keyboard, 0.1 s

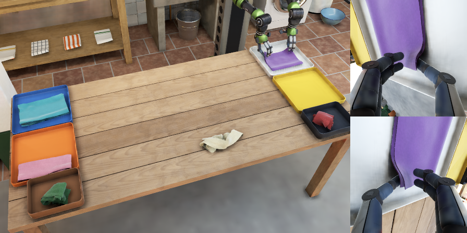R 609 1356 1784, 38 79 -48, 49 -61 -62, 19, tips 0 -19 146, 12 17 147, -12 17 147. L 783 1355 1844, -2 79 -62, 2 62 79, 19, tips 0 19 145, 12 -17 146, -12 -17 146. Base. Camera 1393, 0 74 67, 100 0 0

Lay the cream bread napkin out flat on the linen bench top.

R> w1 z4 L> z4
